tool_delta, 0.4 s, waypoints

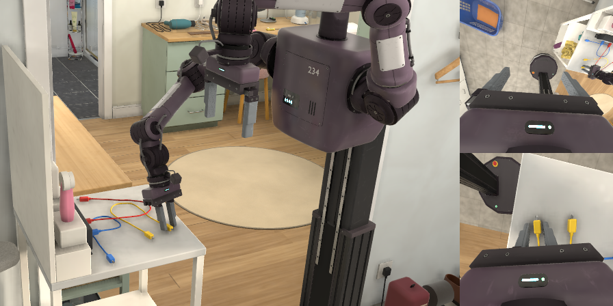R -110 954 1623, 25 94 -24, -68 -1 -73, 26. L 30 441 1163, 0 100 0, -61 0 79, 110. Base. Camera 968, 3 40 92, 100 -7 0

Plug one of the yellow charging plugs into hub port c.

R500501501500500500474 L500500500500500500500 B500500500
